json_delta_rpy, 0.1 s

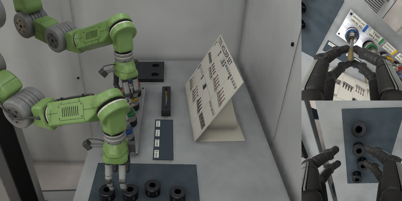R 431 -357 116, 0 0 -100, 6 100 0, 52, tips 18 -34 147, 18 34 147, -18 34 147, -18 -34 147. L 444 -72 208, 0 0 -100, -52 86 0, 5, tips 18 9 146, 18 -12 146, -18 -4 146, -18 7 146. Base. Camera 532 -1003 812, 0 83 -55, 100 -1 -3

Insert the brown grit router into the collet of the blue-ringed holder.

{"left": {"position": {"x": 0.0, "y": 0.2, "z": -1.4}, "grip": 0.00}}
